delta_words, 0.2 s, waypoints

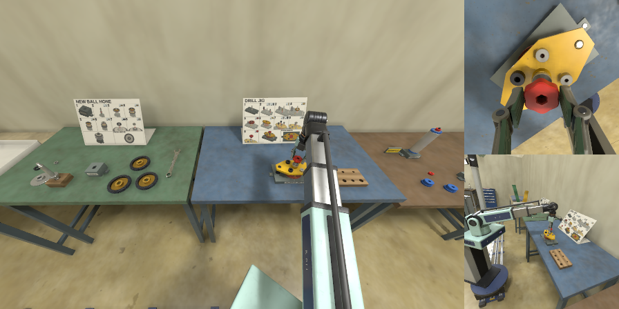R 339 578 547, 0 100 0, 75 0 -66, 46. Base. Camera 716, 0 71 70, 100 0 0

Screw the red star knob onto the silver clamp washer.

R down 2 near 1 close 9 B500500500
